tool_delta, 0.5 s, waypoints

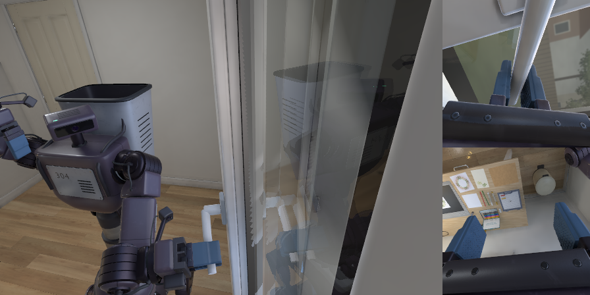R -561 264 552, 0 100 0, 97 0 -25, 94. L -43 402 325, 99 1 12, 6 -90 -44, 17. Camera 1781, -4 47 88, 100 7 0

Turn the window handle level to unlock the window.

R501498500 L516554499499498445483
